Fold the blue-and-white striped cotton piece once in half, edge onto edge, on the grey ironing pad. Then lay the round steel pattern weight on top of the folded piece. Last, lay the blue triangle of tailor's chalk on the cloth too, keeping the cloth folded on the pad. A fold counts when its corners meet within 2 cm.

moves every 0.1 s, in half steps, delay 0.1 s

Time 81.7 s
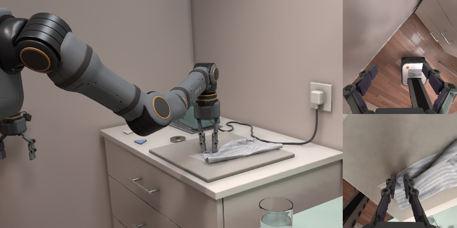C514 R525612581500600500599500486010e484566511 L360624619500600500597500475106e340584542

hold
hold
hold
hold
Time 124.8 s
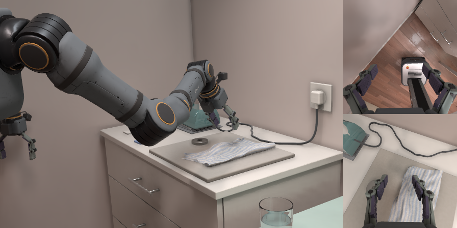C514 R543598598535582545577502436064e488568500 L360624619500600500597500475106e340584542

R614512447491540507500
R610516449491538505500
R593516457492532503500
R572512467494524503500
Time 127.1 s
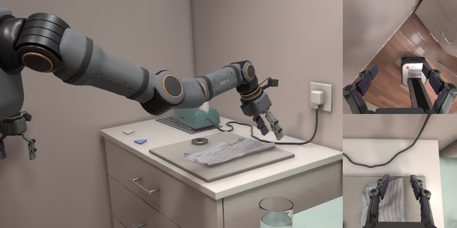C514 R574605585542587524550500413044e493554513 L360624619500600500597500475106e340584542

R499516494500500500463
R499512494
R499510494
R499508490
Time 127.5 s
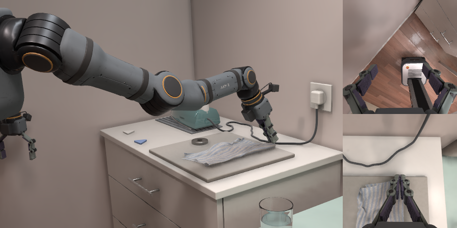C514 R574609585542587524550500413000e492554513 L360624619500600500597500475106e340584542

R501508486
R504506482
R506506482
R506504481
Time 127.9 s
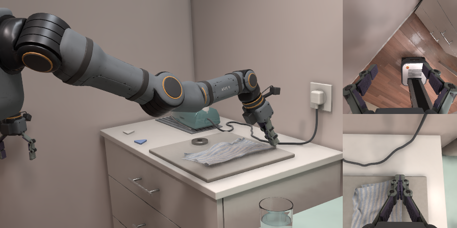C514 R575611582542587524550500413000e493555512 L360624619500600500597500475106e340584542

R506500482
R504498484
R501494488
R499488490
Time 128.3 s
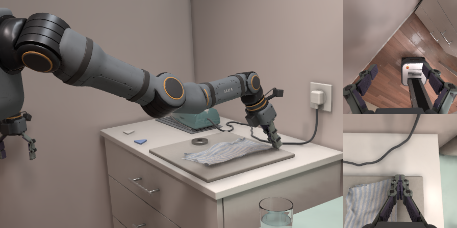C514 R577611580542587524550500413000e493555510 L360624619500600500597500475106e340584542

R499478494
R496464502
R491454511
R484452520
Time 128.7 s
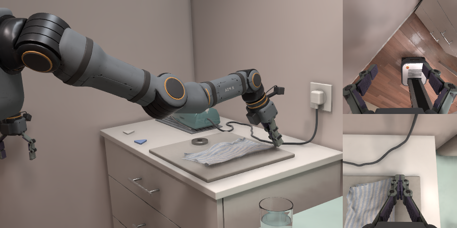C514 R577608580542587524550500413000e494555509 L360624619500600500597500475106e340584542

R481462526
R484476520
hold
R496494500
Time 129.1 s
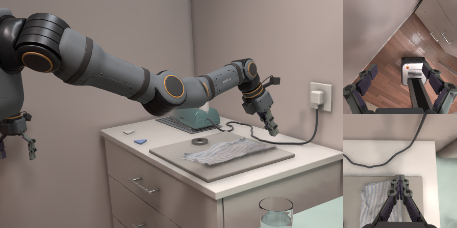C514 R575602584542587524550500413000e494554511 L360624619500600500597500475106e340584542

hold
hold
R474488495498500504500
R446480493495498510500
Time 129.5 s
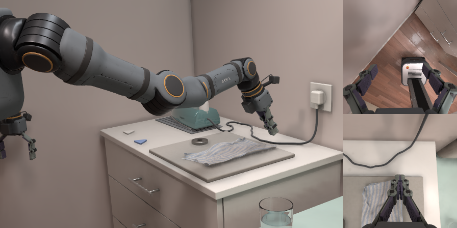C514 R575602584542587524550500413000e494554511 L360624619500600500597500475106e340584542

R417474488491498513500
R397474484488496517500
R381482482486496523500
R373490481483494526500
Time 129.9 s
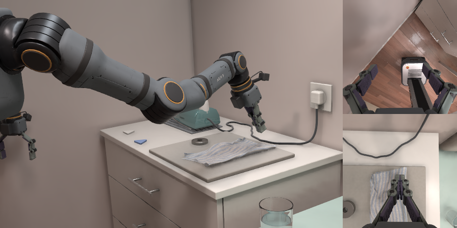C514 R560598582535592520551499414000e493559505 L360624619500600500597500475106e340584542

R371500479483494528500
R373508479483494528500
R374512477483494526500
R374512477483494526500
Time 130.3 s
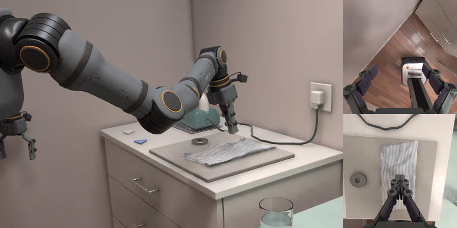C514 R541598579522597513554499416000e492563502 L360624619500600500597500475106e340584542

R376512477485496525500
R381512480488496523500
R399510482488496519500
R421506486490496517500
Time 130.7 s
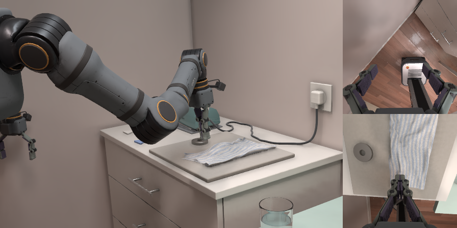C514 R519600576508600504556499417000e488568500 L360624619500600500597500475106e340584542

R453502489
hold
hold
hold
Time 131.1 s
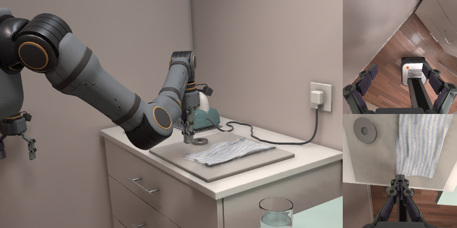C514 R509601574501600500558500418000e485571500 L360624619500600500597500475106e340584542

hold
R492510503500504502500
R485524507500508502500
R485534507
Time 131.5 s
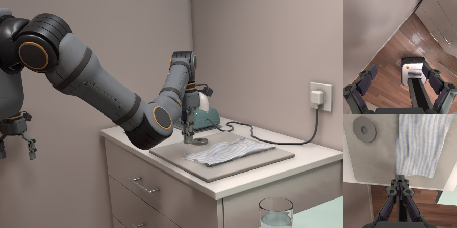C514 R509602574500600500557500418000e484572501 L360624619500600500597500475106e340584542

R490532503
R494524499
R496518498
R496512496
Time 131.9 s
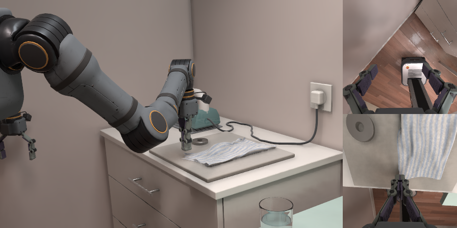C514 R507608575499600500555500416000e482573501 L360624619500600500597500475106e340584542

R494508495
R492506495
R491506493
R491506493
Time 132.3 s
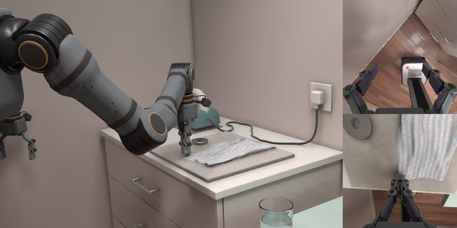C514 R506610574500600500555500416000e481574500 L360624619500600500597500475106e340584542

R491504493
R492504495
R493504493
R494504495
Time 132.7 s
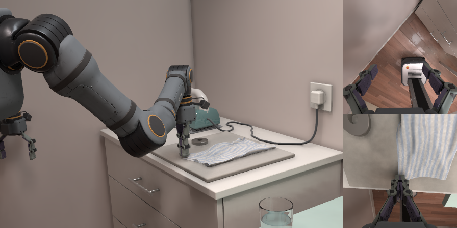C514 R505611574500600500555500416000e481575498 L360624619500600500597500475106e340584542

R496502496
R498502498
R498502498
hold
